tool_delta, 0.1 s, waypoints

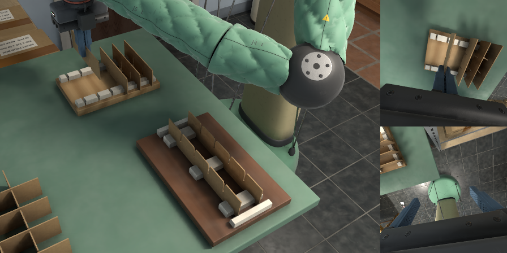R -121 457 1149, 0 100 0, -50 0 87, 110. L -207 571 823, 0 100 0, 83 0 55, 1. Camera 696, 4 70 72, 100 -6 0

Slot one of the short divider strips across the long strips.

R500500500500500500500 L477504479500500489499
